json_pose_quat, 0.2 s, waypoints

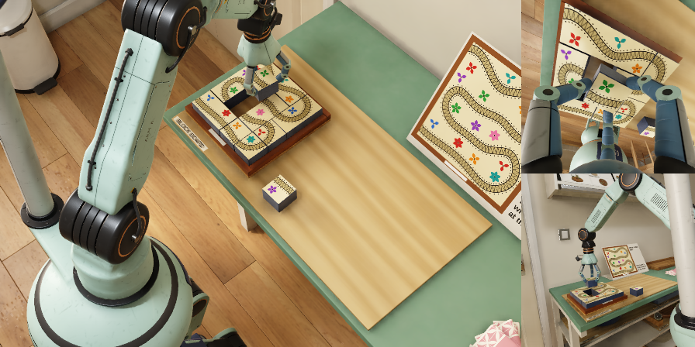R 471 197 125, 0 0 -100, -11 -99 0, 58, tips 0 -35 146, 33 19 146, -33 19 146. Base. Camera -105 -651 1345, 28 45 -85, 78 -62 -7
{"arm": {"position": [0.471, 0.197, 0.125], "rotation": [0.001, 0.999, -0.054, 0.002], "gripper": 0.058, "thumb": [0.000, -0.035, 0.146], "index": [0.033, 0.019, 0.146], "middle": [-0.033, 0.019, 0.146]}, "base": [0.000, 0.000, 0.000]}

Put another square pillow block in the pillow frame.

{"arm": {"position": [0.467, 0.213, 0.117], "rotation": [0.001, 1.000, -0.013, 0.002], "gripper": 0.043, "thumb": [0.000, -0.025, 0.143], "index": [0.014, 0.013, 0.141], "middle": [-0.014, 0.013, 0.141]}}
